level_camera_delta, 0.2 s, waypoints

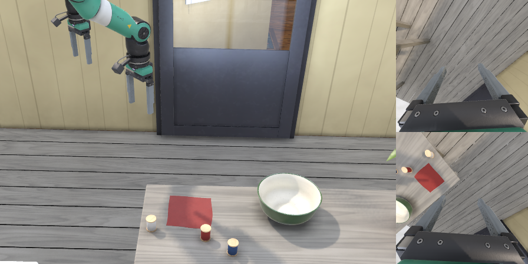R -161 735 1249, 0 100 0, -70 0 71, 80. L -411 735 1587, 0 100 0, -70 0 71, 80. Base. Camera 1644, 1 56 83, 100 -2 0

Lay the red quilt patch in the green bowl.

R501500500500500500500 L500500501500500500500 B497492568
